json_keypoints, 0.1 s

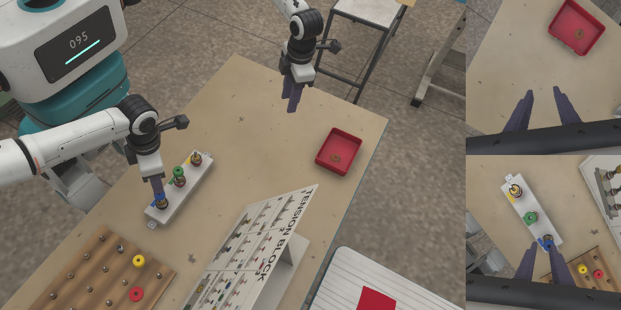R 406 -81 118, 0 1 -100, 80 -60 0, 27. L 534 338 130, 0 0 -100, 73 -68 0, 44. Base. Camera 801 -361 915, -30 48 -83, 82 58 3
{"right": {"points": [405.5, -82.2, 237.7, 386.8, -67.4, 117.8, 424.7, -95.6, 117.7]}, "left": {"points": [534.2, 338.0, 249.6, 557.7, 316.4, 129.6, 510.8, 359.7, 129.6]}, "base": [0.0, 0.0, 0.000]}

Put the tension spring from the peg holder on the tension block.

{"right": {"points": [406.9, -123.5, 236.7, 387.9, -109.1, 116.8, 425.7, -137.3, 116.7]}, "left": {"points": [534.3, 337.8, 249.8, 557.8, 316.3, 129.7, 510.8, 359.6, 129.8]}}
